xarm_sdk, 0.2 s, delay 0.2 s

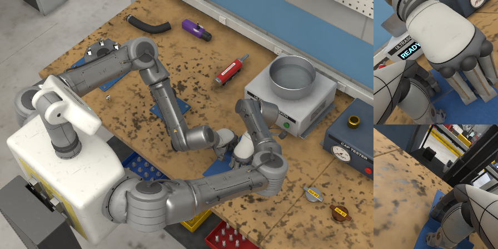R 574 -169 917, 0 2 -100, -100 3 0, 30, tips 14 25 134, 25 71 135, 6 71 135, -11 70 131. L 576 -80 917, 1 -2 -100, -100 2 -1, 34, tips 14 -23 134, 25 -73 135, 7 -73 135, -11 -72 131. Camera -255 -811 2597, 40 45 -80, 68 -73 -7
right.set_servo_cartesian([574.0, -169.0, 916.8, -179.8, 0.9, -91.6])
right.set_gripper_position(246)
right.move_thumb(14.3, 24.9, 134.4)
right.move_index(25.0, 70.9, 135.2)
right.move_middle(6.5, 71.4, 135.0)
right.move_ring(-11.4, 70.1, 131.4)
left.set_servo_cartesian([576.4, -80.2, 917.2, -179.6, -0.9, -91.4])
left.set_gripper_position(278)
left.move_thumb(14.1, -23.0, 133.9)
left.move_index(25.1, -72.7, 135.5)
left.move_middle(6.7, -73.4, 134.8)
left.move_ring(-11.4, -72.1, 131.0)

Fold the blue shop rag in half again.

right.set_servo_cartesian([573.9, -169.5, 913.6, -180.0, 0.9, -91.7])
right.set_gripper_position(134)
right.move_thumb(15.7, 33.2, 134.5)
right.move_index(25.0, 64.5, 135.2)
right.move_middle(6.5, 64.6, 135.1)
right.move_ring(-11.4, 62.0, 131.4)
left.set_servo_cartesian([575.9, -79.6, 914.1, -179.8, -0.8, -91.5])
left.set_gripper_position(176)
left.move_thumb(15.3, -29.1, 134.5)
left.move_index(25.2, -64.4, 135.6)
left.move_middle(6.7, -66.8, 135.3)
left.move_ring(-11.4, -65.6, 131.0)
